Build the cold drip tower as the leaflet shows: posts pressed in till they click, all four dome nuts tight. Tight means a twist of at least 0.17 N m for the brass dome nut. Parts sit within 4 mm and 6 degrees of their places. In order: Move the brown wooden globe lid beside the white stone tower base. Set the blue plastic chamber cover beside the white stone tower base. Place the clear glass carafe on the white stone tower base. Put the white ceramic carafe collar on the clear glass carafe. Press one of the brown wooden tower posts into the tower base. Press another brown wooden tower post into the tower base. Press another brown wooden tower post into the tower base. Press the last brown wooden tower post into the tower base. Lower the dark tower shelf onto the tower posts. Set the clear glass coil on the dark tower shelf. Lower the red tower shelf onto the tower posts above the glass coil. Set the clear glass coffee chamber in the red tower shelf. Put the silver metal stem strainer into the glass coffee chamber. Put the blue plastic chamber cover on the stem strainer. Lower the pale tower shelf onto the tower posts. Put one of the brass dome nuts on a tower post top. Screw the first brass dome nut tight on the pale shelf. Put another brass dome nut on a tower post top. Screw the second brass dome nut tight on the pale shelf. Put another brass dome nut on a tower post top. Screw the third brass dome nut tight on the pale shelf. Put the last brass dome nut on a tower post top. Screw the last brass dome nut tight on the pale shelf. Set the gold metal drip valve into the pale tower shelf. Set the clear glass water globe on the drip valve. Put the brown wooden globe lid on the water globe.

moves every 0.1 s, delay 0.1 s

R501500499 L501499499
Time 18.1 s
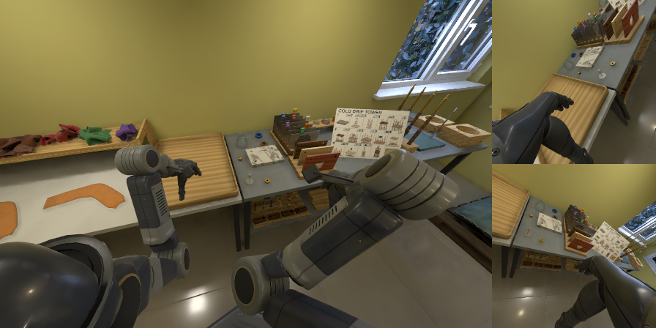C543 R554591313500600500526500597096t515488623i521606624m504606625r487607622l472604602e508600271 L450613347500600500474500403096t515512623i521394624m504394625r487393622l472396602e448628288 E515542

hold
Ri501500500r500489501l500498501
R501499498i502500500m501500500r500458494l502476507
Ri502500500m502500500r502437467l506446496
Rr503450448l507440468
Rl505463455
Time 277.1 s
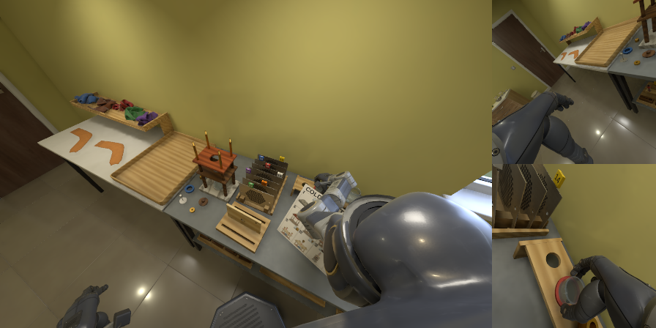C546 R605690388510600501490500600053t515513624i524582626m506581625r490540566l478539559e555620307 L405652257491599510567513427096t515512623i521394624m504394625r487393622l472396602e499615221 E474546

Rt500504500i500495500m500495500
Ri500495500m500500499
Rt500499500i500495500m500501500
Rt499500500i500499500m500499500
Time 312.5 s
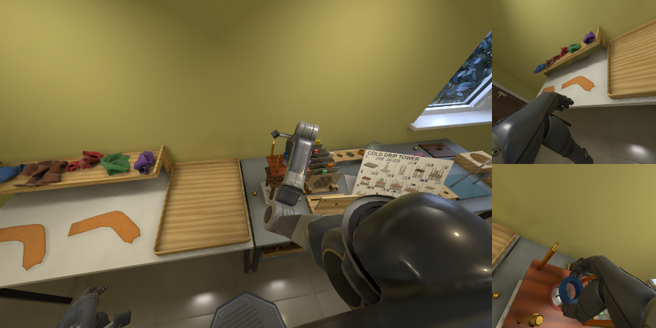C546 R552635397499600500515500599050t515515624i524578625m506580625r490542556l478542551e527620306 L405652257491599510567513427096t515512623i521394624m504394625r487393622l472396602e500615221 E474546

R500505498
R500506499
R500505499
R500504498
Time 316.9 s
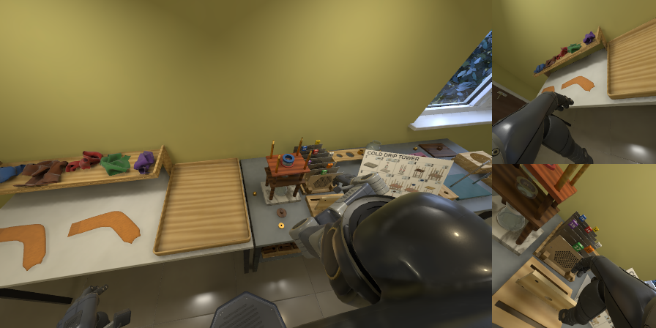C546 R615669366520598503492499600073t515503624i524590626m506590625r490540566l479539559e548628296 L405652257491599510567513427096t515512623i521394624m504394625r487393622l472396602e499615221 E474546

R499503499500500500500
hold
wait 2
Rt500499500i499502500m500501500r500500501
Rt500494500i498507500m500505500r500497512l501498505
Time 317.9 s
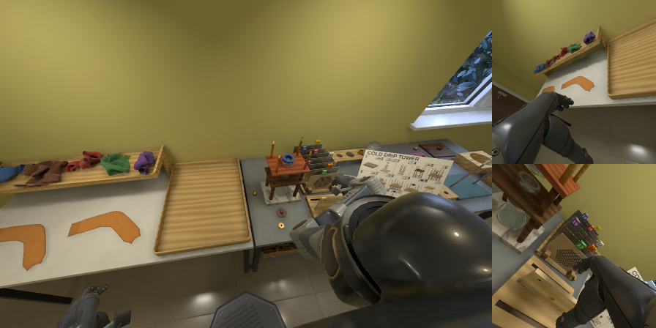C546 R615670366520598502492499600096t515489623i522605625m504604626r487578622l475563607e548628296 L405652257491599510567513427096t515512623i521394624m504394625r487393622l472396602e499615221 E474546

Rr501525500l496540496
Rr501513498l500516494
hold
hold
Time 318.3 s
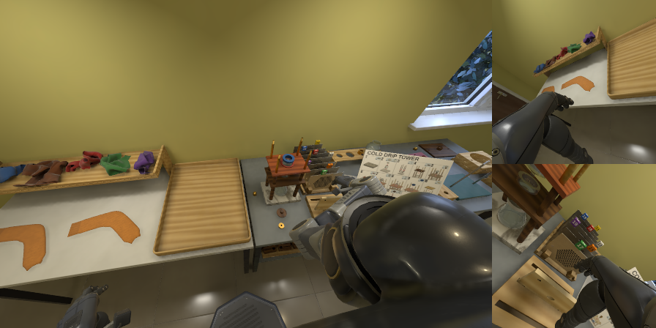C546 R615670366520598502492499600096t515488623i521605624m504606626r488606622l472603603e548628296 L405652257491599510567513427096t515512623i521394624m504394625r487393622l472396602e499615221 E474546

R500500498t500509501i500493501m500495500r500496499l500498502
R500502499t500516501i500486501m500488500r500488500l500492504
R500504499t500515501i500486501r500489500
R500507499500501500500t500512500i500489500m500489500r500488500l500490504
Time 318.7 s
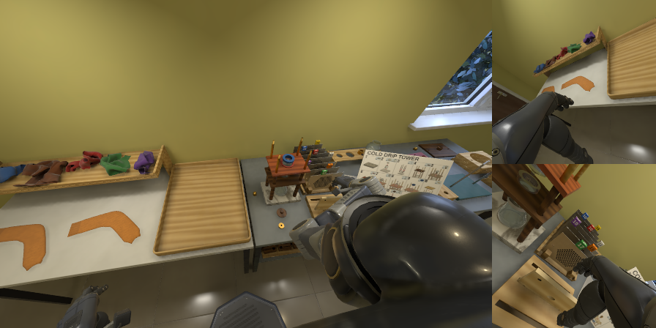C546 R615671366520598502492499600077t515502624i521592626m504596626r488596622l473594607e548628296 L405652257491599510567513427096t515512623i521394624m504394625r487393622l472396602e499615221 E474546

R500516498t500513500i500489500m500489500r500489500l500487502
R500524498t500513500i500490500m500488500r500489500l500488501
R500524498t500513500i500489500m500488500r500488500l500491499
R500519499t500510500i500488500m500488500r500488500l500491499
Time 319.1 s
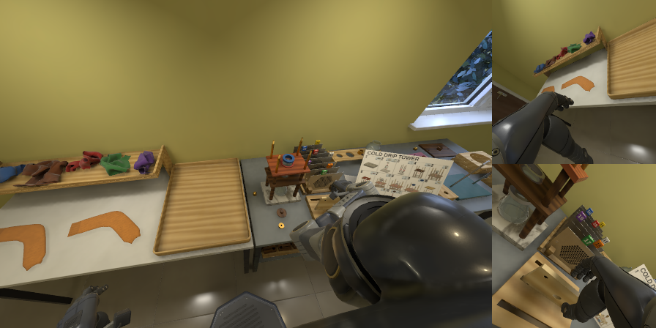C546 R616680366520598502493500600048t515517624i521579626m504582626r488582622l473579609e548628295 L405652257491599510567513427096t515512623i521394624m504394625r487393622l472396602e499615221 E474546

R499513499t500509500i500488500m500488500r500488500l500491500
R499509499t500502500i500493500m500489500r500490500l500495500
R499507499t500503500m500494500r500495500l500497500
R500504499t500502499i500497499m500499499r500497500
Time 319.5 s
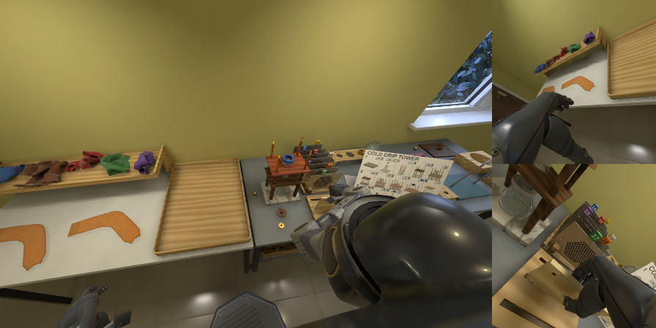C546 R616685366520598502493499600029t515524625i521568626m504569626r488569622l473571609e549628294 L405652257491599510567513427096t515512623i521394624m504394625r487393622l472396602e499615221 E474546

R500502499t501510498i500494499m500499499
Rt500501500i500499500
Rt501504499i500498499m500497499
Rt500496501i500503500m500499500
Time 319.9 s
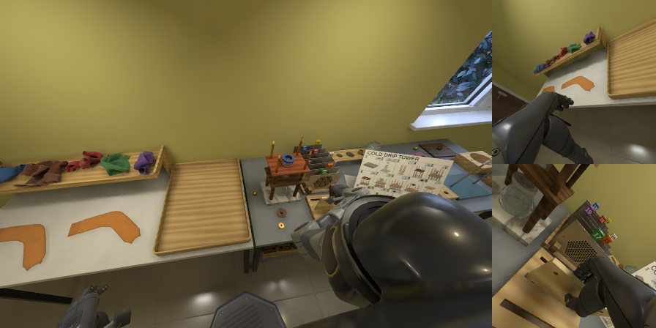C546 R616686366520598502493499600022t515529624i521565625m504567625r488568622l473570609e549628295 L405652257491599510567513427096t515512623i521394624m504394625r487393622l472396602e499615221 E474546

Rm500500501
hold
Rt500504500i500497500m500496500r500495500l500495500
Rm500495500
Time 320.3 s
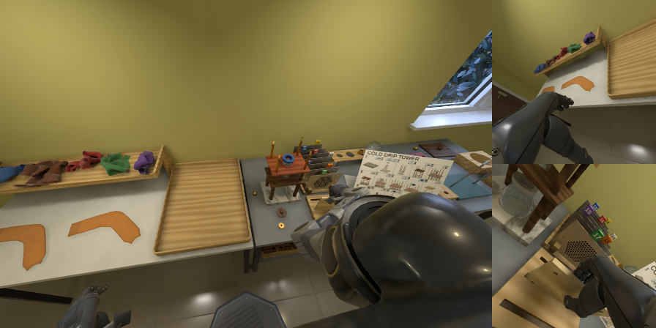C546 R616686366520598502493499600024t515527624i521566625m504566625r488567622l473569609e549628295 L405652257491599510567513427096t515512623i521394624m504394625r487393622l472396602e499615221 E474546

Ri500496500m500495500r500494500l500495500
Rt500503500i500496500m500495500r500494500l500495500
Rt500503500i500496500m500495500r500494500l500495500
Ri500496500m500495500r500494500l500495500
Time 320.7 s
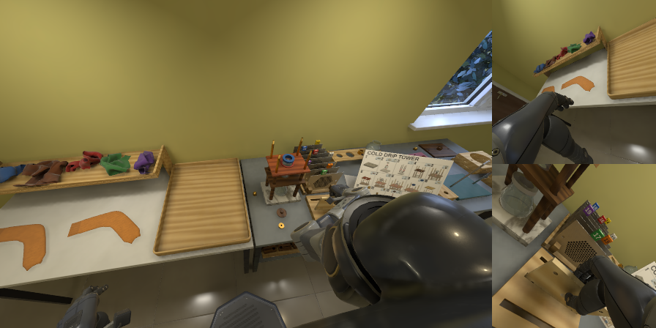C546 R616686366520598502493499600013t516532624i521561625m504560625r488559622l472562609e549628295 L405652257491599510567513427096t515512623i521394624m504394625r487393622l472396602e499615221 E474546

Rt499503500i500496500m500495500r500494500l500495500
Rt499503500i500496500m500495500r500494500l500495500
Rt500499500i500496500m500494500r500500499l500495500
Ri500496501m500500499l500495500
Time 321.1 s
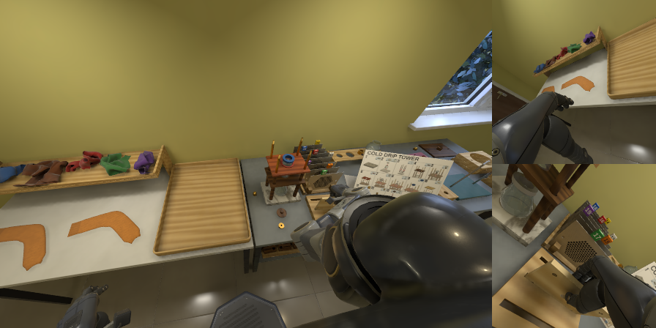C546 R616686366520598502493499600008t515532625i521556625m504555626r488555622l472556609e549628295 L405652257491599510567513427096t515512623i521394624m504394625r487393622l472396602e499615221 E474546

Ri500496500m500501499r500501499
R500499498t500503499i500498499m500498499l500496500
Rt501512497i499496498m500495499l501499500
Rt502521494i499492497m500493498r500498499l501499500
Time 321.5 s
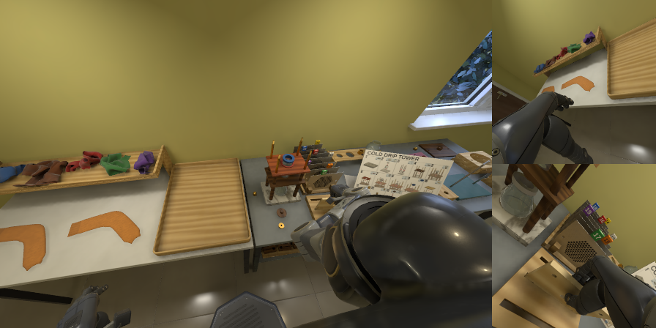C546 R616686366520598502493499600007t515532624i521554625m504554625r488556621l472552610e549628294 L405652257491599510567513427096t515512623i521394624m504394625r487393622l472396602e499615221 E474546

R499497499t502525491i499490495m501493497l501498499
R499488499i499489495m501492496
R500477499i499488495m501491496
R499468499
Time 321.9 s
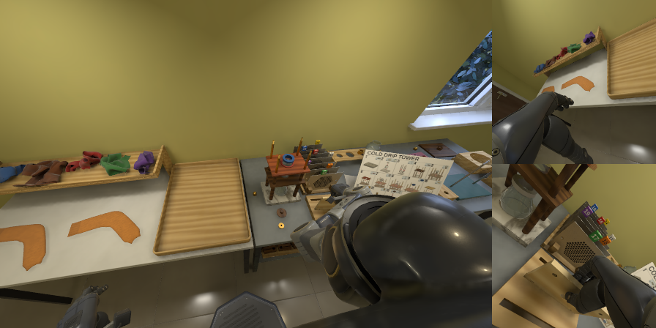C546 R616681365520598502493500600005t515534624i520553625m504554626r488555621l472552609e548628294 L405652257491599510567513427096t515512623i521394624m504394625r487393622l472396602e499615221 E474546

R499463499m500491496
R499466499
R500473499
R500485499e499497507
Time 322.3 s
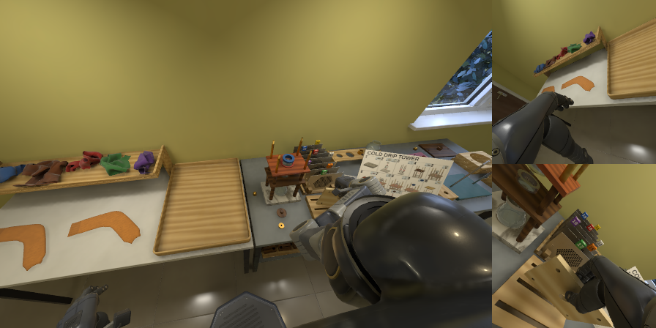C546 R616668366520598502493499600004t516535624i520555626m504553626r488554620l473550609e548628296 L405652257491599510567513427096t515512623i521394624m504394625r487393622l472396602e499615221 E474546

R500494498
Rt500522492
hold
hold
B499494496
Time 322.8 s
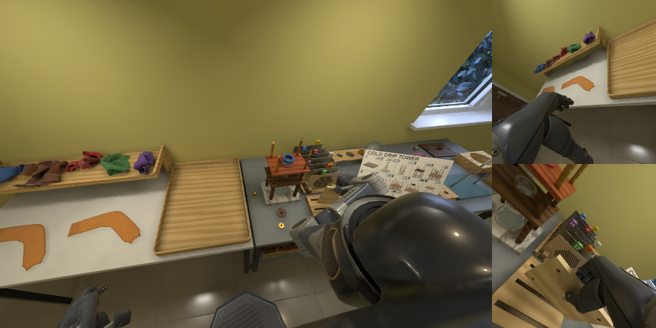C546 R616666366520598502493499600004t516535624i520555626m504553626r488554620l473550609e548627297 L405652257491599510567513427096t515512623i521394624m504394625r487393622l472396602e499615221 E474546

B498484489
B497473481
Rt499521492m501490495 B495464474
B493456468
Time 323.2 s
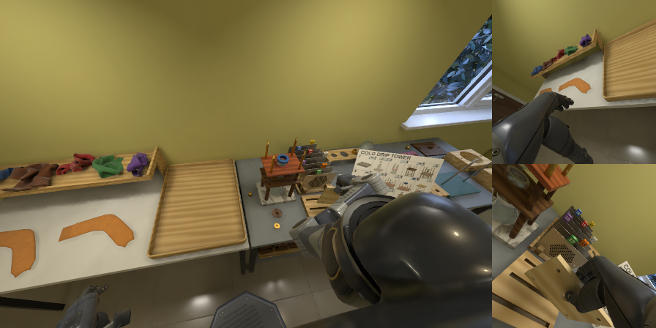C546 R617666366520598502493499600004t516535624i520555626m504553626r488554620l473550609e553627298 L406652257492599510567513427096t515512623i521394624m504394625r487393622l472396602e504615222 E474546

B492450464
B492446462
B492445461
B491447461
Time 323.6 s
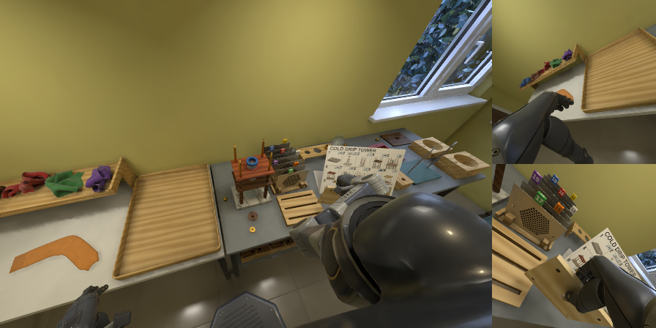C546 R616666365520598502493499600004t516535624i520555626m504553626r488554620l473550609e552627297 L405652257491599510567513427096t515512623i521394624m504394625r487393622l472396602e502615222 E474546

B492450463
B493455467
B495462473
Rt498521492 B496471479
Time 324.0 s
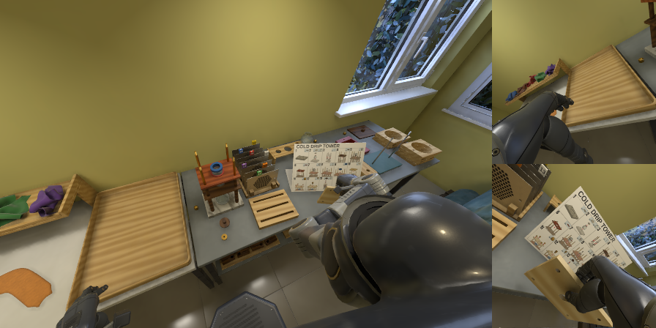C546 R615667365520598502493499600004t516535624i520555626m504553626r488554620l473550609e549627296 L404652256491599509567513427096t515512623i521394624m504394625r487393622l472396602e499615221 E474546

B497481487
B499492494
R497497498
hold
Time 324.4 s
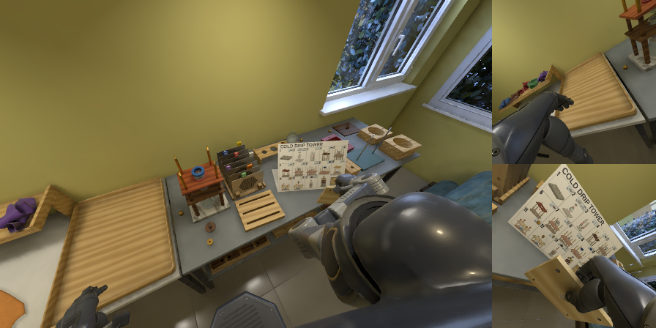C546 R614667365519598502493499600004t516535624i520555626m504553626r488554620l473550609e546627296 L403652256491599510567513427096t515512623i521394624m504394625r487393622l472396602e497616220 E474546

hold
hold
hold
Rt497521492m501489494
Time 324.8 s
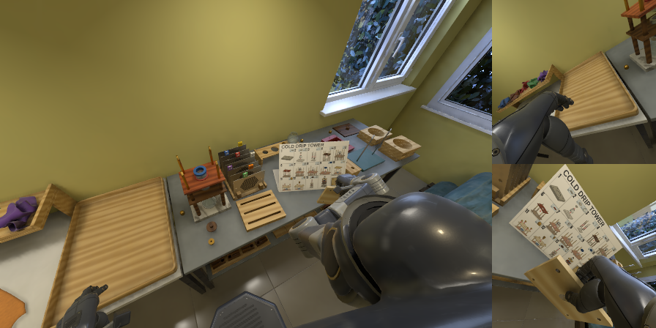C546 R616666366520598502493499600004t516535624i520555626m504553626r488554620l473550609e548627297 L405652257491599510567513427096t515512623i521394624m504394625r487393622l472396602e500615221 E474546

hold
hold
hold
R486486496499493494500
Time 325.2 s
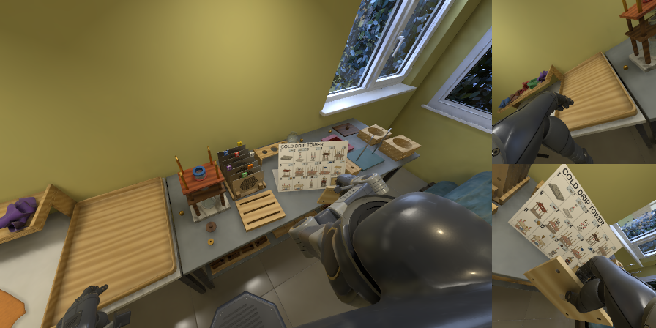C546 R616666366520598502493499600004t515535624i520555626m505553626r488554620l473551609e548627297 L404652257491599510567513427096t515512623i521394624m504394625r487393622l472396602e499615221 E474546

R472473493498486488500
R461465491498481483500
R455460489498478480500
R452458489498476479500
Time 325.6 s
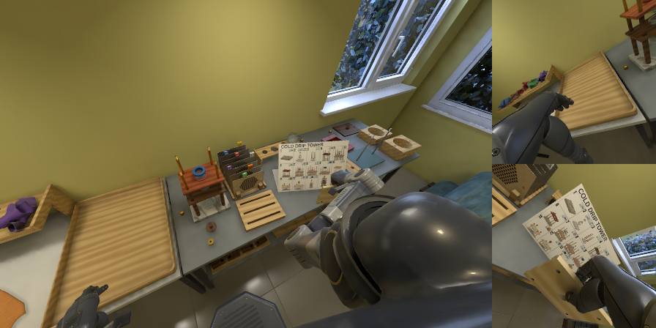C546 R603655363538592506471505596004t515534624i520554626m505553626r488554620l473551609e541632285 L404652257491599510567513427096t515512623i521394624m504394625r487393622l472396602e499615221 E474546

R452457488498475479500
R452457488498475480500
R453458488499475480500
R453458487500475479500
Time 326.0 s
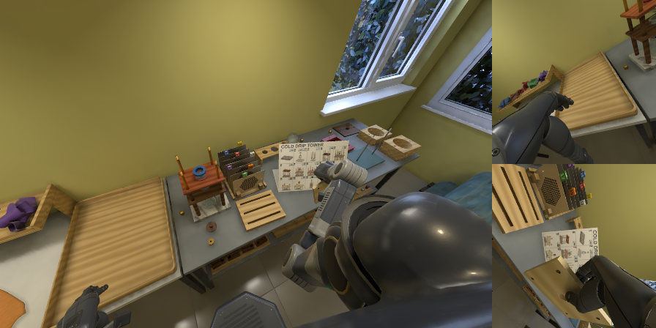C546 R583635359560576524442521579004t515534624i520554626m505553626r488554620l473551609e540634276 L405652257491599510567513427096t515512623i521394624m504394625r487393622l472396602e499615221 E474546

R453457487501475479500
R454457487501475479500
R455457487501475479500i500488495m500488493
R455458487502475479500
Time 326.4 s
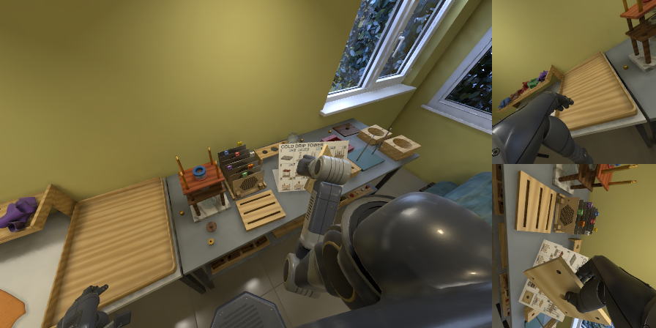C546 R563616355567555550427542553004t515534624i520554626m505553626r488554620l473551609e539634276 L405652257491599510567513427096t515512623i521394624m504394625r487393622l472396602e499615221 E474546

R454459488503475479500
R451464491504475479500i499490496
R448470493504475479500
R444478497505475480500
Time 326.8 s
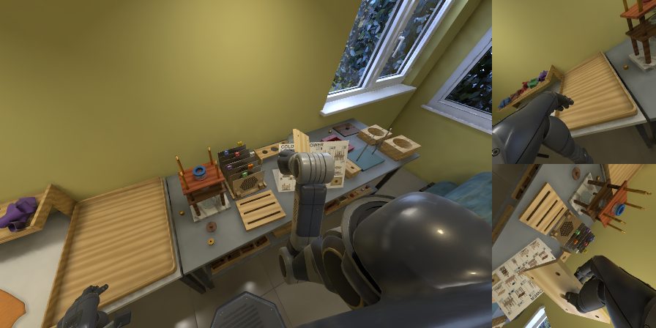C546 R541599352557531576428564527005t515534624i521554625m506553626r488554620l473551609e535632283 L405652257491599510567513427096t515512623i521394624m504394625r487393622l472396602e499615221 E474546

R442487501506474480500
R442498505507474480500
R442507507507475481500
R443513510508475482500
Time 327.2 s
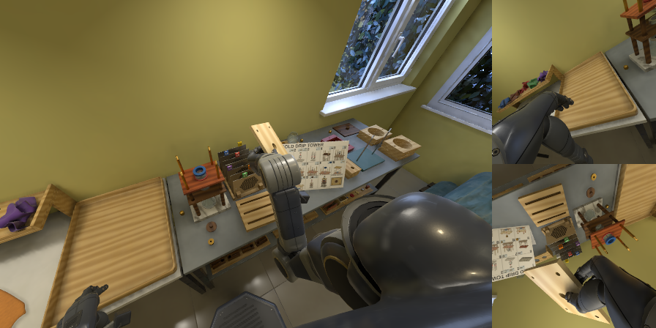C546 R515595354529510595444582509005t515534624i521554625m506553626r488554620l473551609e535633281 L405652257491599510567513427096t515512623i521394624m504394625r487393622l472396602e500615221 E474546

R445516512509474482500
R445517513509474482500
R445518513510474483500t498522492m499488493l502500500
R446518514511474484500
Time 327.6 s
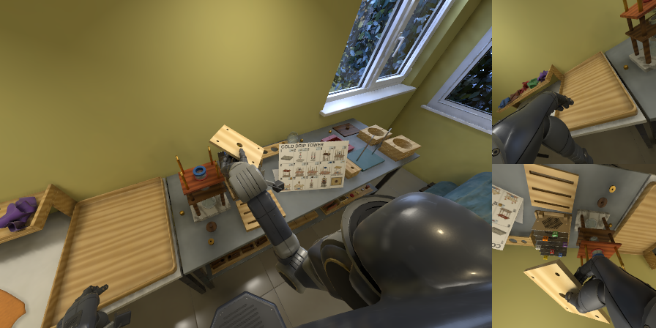C546 R488601360491494599467594503005t515534625i521554625m506553626r488554620l473550609e537634278 L405652257491599510567513427096t515512623i521394624m504394625r487393622l472396602e500615221 E474546

R448516514511475484500l499500500
R453514513510477486500
R459513512509480489500
R467510510508483492500
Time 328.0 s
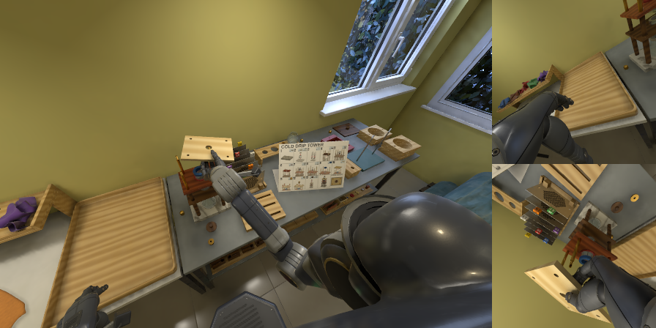C546 R464608366454485588488599510005t515534625i520554625m506553625r488554620l472551609e536633281 L405652257491599510567513427096t515512623i521394624m504394625r487393622l472396602e500615221 E474546

R475507507507487494500t500523491
R488503504504493496500
hold
hold
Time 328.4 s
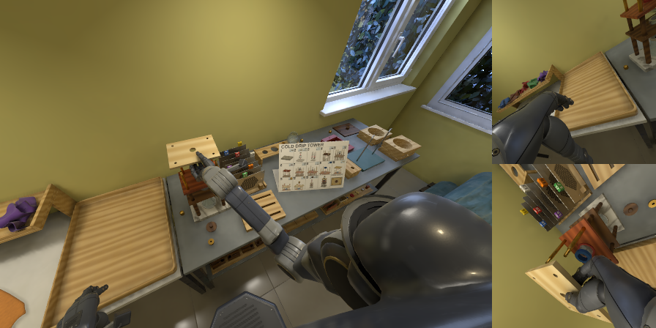C546 R454611368440483578494598517005t515534625i520554625m506553625r488554620l472551609e536632284 L405652257491599510567513427096t515512623i521394624m504394625r487393622l472396602e500615221 E474546

R501498500500500501500
hold
hold
R501499499
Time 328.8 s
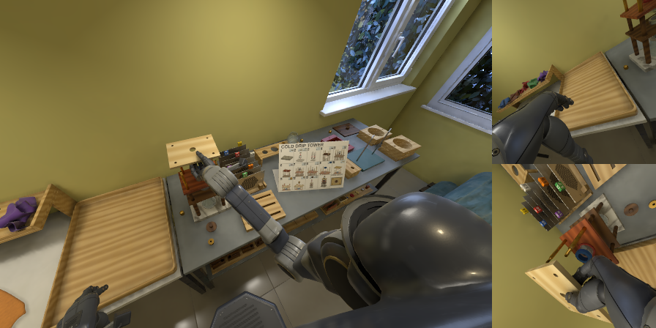C546 R454611368440483578493598516005t515534625i520554625m506553625r488554620l472551609e536632284 L405652257491599510567513427096t515512623i521394624m504394625r487393622l472396602e500615221 E474546

hold
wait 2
R502503499499498499500
R503508499497497497500
R503514499497497497500
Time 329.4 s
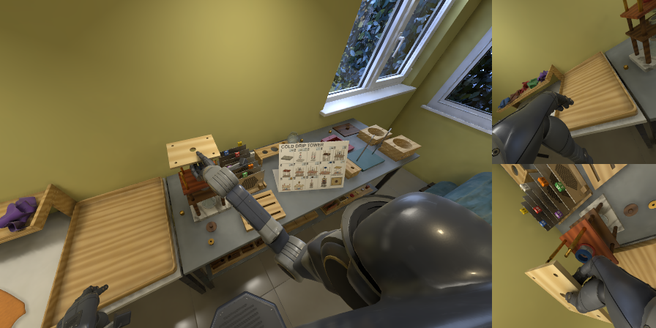C546 R455612368438485577495599515005t515534625i520554625m506553625r488554620l472551609e536632284 L405652257491599510567513427096t515512623i521394624m504394625r487393622l472396602e500615221 E474546

R502516499498497498500
R501512499
R500504499
hold
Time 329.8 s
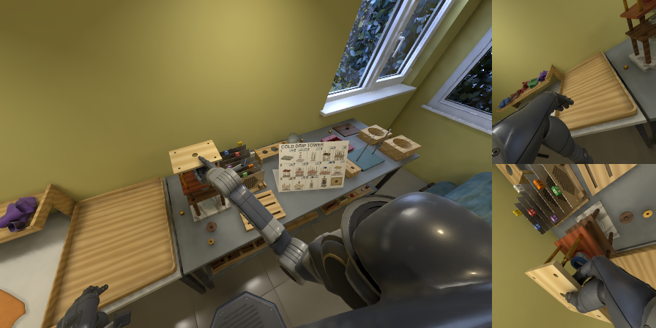C546 R455618368435489575497599512005t515534625i520554625m506553625r488554620l472551609e537633282 L405652257491599510567513427096t515512623i521394624m504394625r487393622l472396602e500615221 E474546

hold
hold
Rt501523492l501500500
R501498499
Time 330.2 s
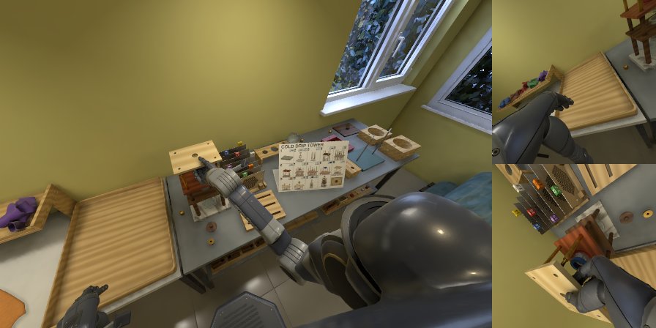C546 R455618368435489575497599512005t515534625i520554625m506553625r488554620l472551609e537633282 L405652257491599510567513427096t515512623i521394624m504394625r487393622l472396602e500615221 E474546

hold
R501499499
hold
hold
hold
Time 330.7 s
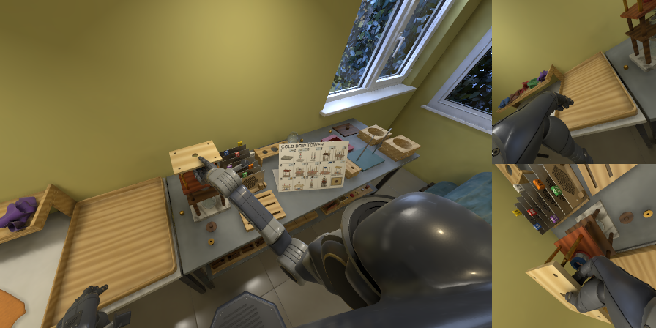C546 R455618369435489575497599512005t515534625i520554625m506553625r488554620l473551609e537633282 L405652257491599510567513427096t515512623i521394624m504394625r487393622l472396602e500615221 E474546

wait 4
R500500499501501500500t501523491i500491497m499489495
R500502498502501500500
R500504498
R500504499m501490495
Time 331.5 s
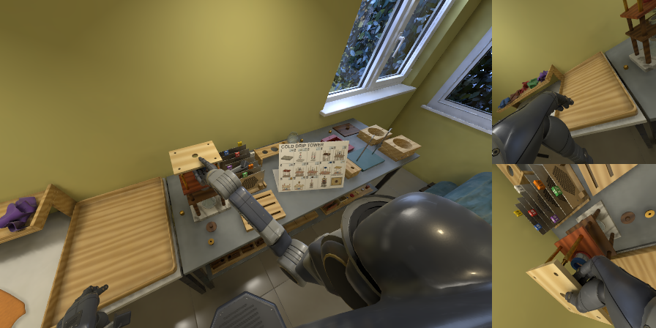C546 R455619368436488576497599513005t515534625i521555626m504553626r488554620l473551609e538633281 L405652257491599510567513427096t515512623i521394624m504394625r487393622l472396602e500615221 E474546

R500503499
R500503499
hold
hold
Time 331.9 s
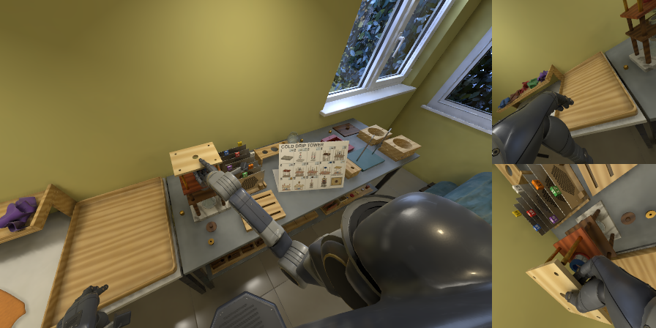C546 R455621368436488576497599513005t515534625i521555626m505553626r488554620l473551609e538633280 L405652257491599510567513427096t515512623i521394624m504394625r487393622l472396602e500615221 E474546

hold
R501497499
R501495500i499490496m500489494
R499496500
R498499498
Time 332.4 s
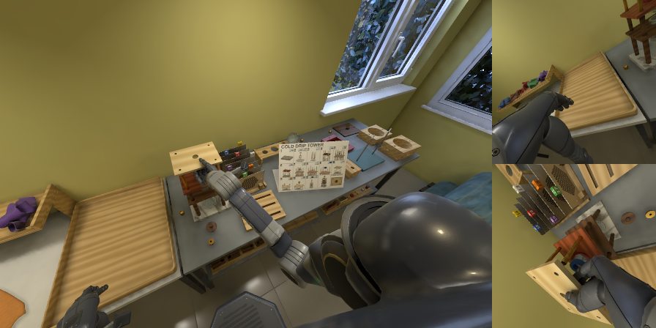C546 R455620369436488576497599513005t515534625i521554626m504553626r488554620l473551609e538633281 L405652257491599510567513427096t515512623i521394624m504394625r487393622l472396602e500615221 E474546

R499501496
R501500496
R502500497
R503500499
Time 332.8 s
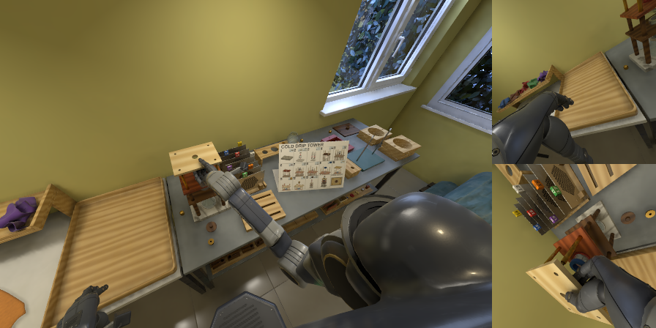C546 R455620368436488576497599513005t515534625i521554626m504553626r488554620l473551609e538633280 L405652257491599510567513427096t515512623i521394624m504394625r487393622l472396602e500615221 E474546

R502500500
R501499501
R500499501
R498499500
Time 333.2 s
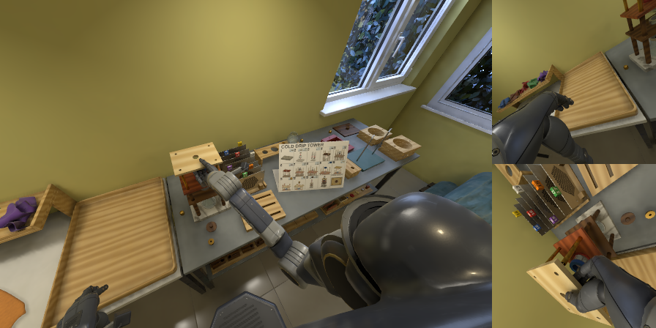C546 R455621369436488576497599513005t515534625i521555626m504553626r488554620l473551609e538633281 L405652257491599510567513427096t515512623i521394624m504394625r487393622l472396602e500615221 E474546

R498500498
R499500497
R501499497
R502499497
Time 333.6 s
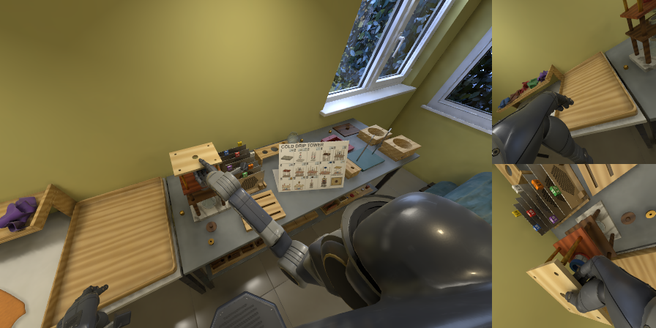C546 R455621368436488576497599513005t515534625i521555626m504553626r488554620l473551609e538633280 L405652257491599510567513427096t515512623i521394624m504394625r487393622l472396602e500615221 E474546

hold
R501499500
hold
hold
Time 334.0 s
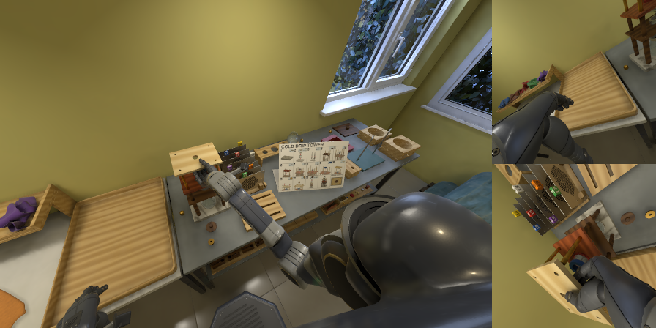C546 R455621368436488576497599513005t515534625i521555626m504553626r488554620l473551609e538633280 L405652257491599510567513427096t515512623i521394624m504394625r487393622l472396602e500615221 E474546

R500499499
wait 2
R500496499
R500493499
R501492498
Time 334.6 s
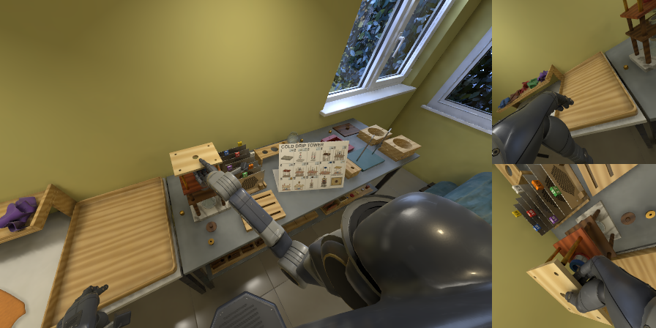C546 R455620369436488576497599513005t515534625i521555626m504553626r488554620l473551609e538633281 L405652257491599510567513427096t515512623i521394624m504394625r487393622l472396602e500615221 E474546

R501493498
hold
R500498499
hold
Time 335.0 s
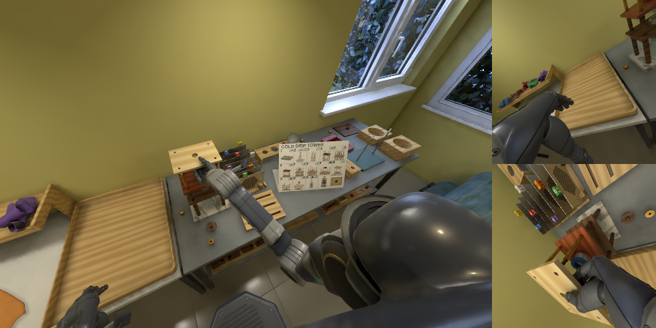C546 R455618368436488576497599513005t515534625i521555626m504553626r488554620l473551609e537633282 L405652257491599510567513427096t515512623i521394624m504394625r487393622l472396602e500615221 E474546

hold
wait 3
Rt502522491
hold
hold
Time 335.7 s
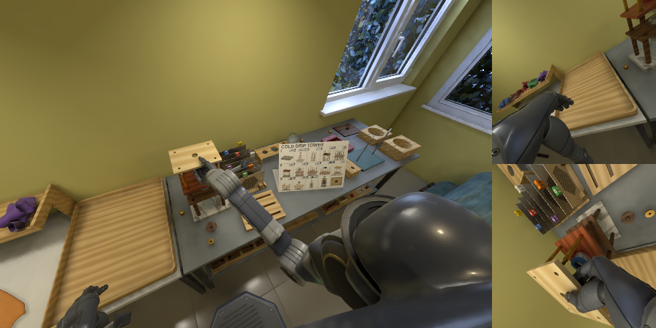C546 R455618368436488576497599513005t515534624i521555626m504553625r488554620l473551609e538633282 L405652257491599510567513427096t515512623i521394624m504394625r487393622l472396602e500615221 E474546

R501500499501500498500
R501501500501500496500e496500500
R500502499
R500503499
